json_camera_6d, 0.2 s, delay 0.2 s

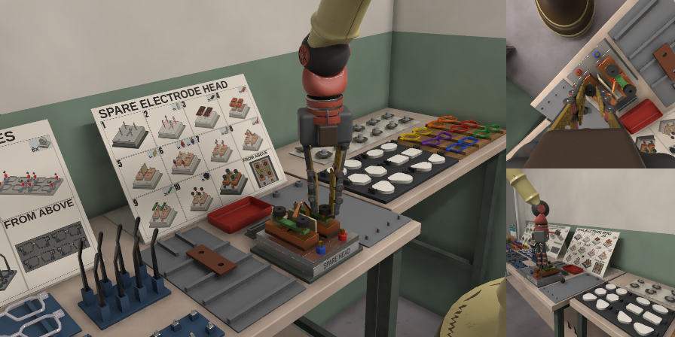R 134 62 925, 6 92 39, -100 6 1, 23. Base. Camera 1342, -5 -92 -38
{"arm": {"position": [0.134, 0.062, 0.925], "rotation": [0.014, 0.385, -0.923, -0.998, 0.057, 0.009], "gripper": 0.023}, "base": [0.000, 0.000, 0.000]}

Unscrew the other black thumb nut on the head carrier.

{"arm": {"position": [0.135, 0.062, 0.925], "rotation": [-0.022, 0.383, -0.923, -0.998, 0.046, 0.042], "gripper": 0.038}, "base": [0.000, 0.000, 0.000]}
